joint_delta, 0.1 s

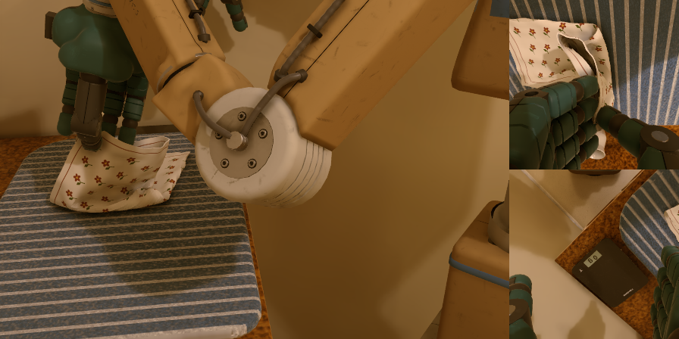R joints 67 -7 49 7 -111 -65, 645 5 266, 0 0 -100, 0 100 0, 156, tips 0 -96 181, 43 93 184, 14 93 184, -14 93 184, -43 93 184. L joints 20 33 110 31 -110 -38, 525 372 211, 28 6 -96, -59 80 -12, 0, tips 0 16 179, 43 -5 183, 14 -5 183, -14 -5 183, -43 -5 183. Torso joints 739. Camera -95 785 515, 56 -69 -46, -78 -62 -1

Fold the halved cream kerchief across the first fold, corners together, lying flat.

R501500498501501500500 L536467472466494497500t500477489i500510495m500511495r500510496l500510495
